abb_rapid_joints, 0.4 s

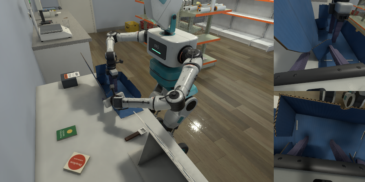R joints 84 44 -94 113 -98 84 -111, 410 -173 795, 1 0 -100, 1 100 0, 85. L joints 69 35 -87 80 137 -47 111, 497 -25 828, -6 -88 -47, -98 -3 17, 76. Torso joints 288. Base. Camera 748 871 1522, -38 -72 -58, -88 47 -1
T_ROB_R: MoveAbsJ [83.7,44.5,-93.8,112.8,-97.6,84.1,-110.8], vmax, fine, tool0;
T_ROB_R: g_MoveTo 84.8;
T_ROB_L: MoveAbsJ [68.8,34.7,-87.4,80.1,137.2,-46.7,111.3], vmax, fine, tool0;
T_ROB_L: g_MoveTo 75.7;
Set_torso [288.2];
Set_base [0.0,0.0,0.0];

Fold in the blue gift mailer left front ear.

T_ROB_R: MoveAbsJ [82.9,44.4,-94.5,112.5,-98.4,83.4,-111.3], vmax, fine, tool0;
T_ROB_R: g_MoveTo 85.2;
T_ROB_L: MoveAbsJ [69.4,35.4,-87.8,80.9,136.7,-46.7,112.1], vmax, fine, tool0;
